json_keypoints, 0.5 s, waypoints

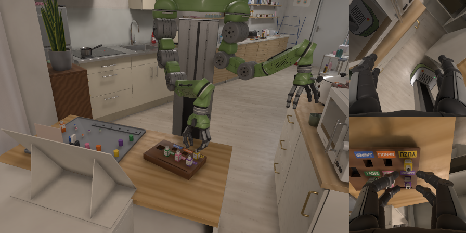R 601 -7 105, 16 -7 -98, 51 86 2, 36, tips 19 -26 147, 18 26 147, -18 26 147, -18 -25 146. L 391 510 253, 15 14 -98, 46 -89 -6, 126, tips 18 74 147, 18 -74 147, -18 -74 147, -18 74 147. Base. Camera 1491 -75 672, -90 -3 -43, -5 100 4
{"right": {"points": [581.6, 1.2, 223.1, 587.1, -31.3, 104.4, 615.6, 16.7, 105.7], "thumb": [18.6, -25.7, 146.9], "index": [18.4, 26.1, 146.6], "middle": [-18.4, 25.6, 146.6], "ring": [-18.4, -25.5, 146.4]}, "left": {"points": [373.2, 492.9, 370.2, 424.4, 445.5, 248.3, 357.5, 575.1, 257.4], "thumb": [18.4, 74.0, 146.6], "index": [18.4, -74.1, 146.5], "middle": [-18.4, -74.1, 146.5], "ring": [-18.4, 74.1, 146.5]}, "base": [0.0, 0.0, 0.000]}

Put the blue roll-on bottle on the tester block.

{"right": {"points": [590.2, -117.5, 250.1, 595.9, -152.8, 132.2, 624.8, -104.8, 132.5], "thumb": [18.6, -25.6, 146.4], "index": [18.4, 26.5, 146.5], "middle": [-18.4, 25.1, 146.1], "ring": [-18.4, -25.0, 146.0]}, "left": {"points": [373.1, 492.7, 370.4, 424.2, 445.2, 248.4, 357.3, 574.8, 257.5]}, "base": [-0.1, 0.0, 0.000]}
